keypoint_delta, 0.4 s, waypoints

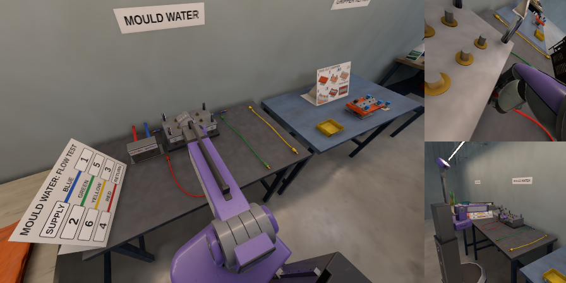R -83 738 694, -18 98 5, 90 14 42, 12, tips 17 36 121, 24 63 123, 7 64 124, -8 30 71, -18 28 71. Base. Camera 808, 0 75 67, 100 0 0

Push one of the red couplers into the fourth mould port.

R498503501495499497503500501t500499500i500501500m500501500r500500500l500500499 B500500500
